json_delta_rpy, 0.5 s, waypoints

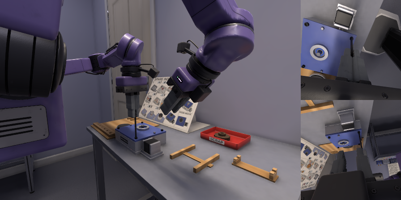R 372 -215 176, 0 70 -71, -100 0 0, 24. L 341 -73 141, 0 0 -100, -99 -12 0, 5. Base. Camera 86 -498 253, 61 78 -14, 79 -62 -2

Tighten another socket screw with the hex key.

{"right": {"position": {"x": 0.3, "y": 0.0, "z": -0.2}}, "left": {"position": {"x": 2.1, "y": -0.5, "z": -1.1}, "rotation": {"roll": 0.2, "pitch": 0.1, "yaw": -8.9}, "grip": 0.00}}
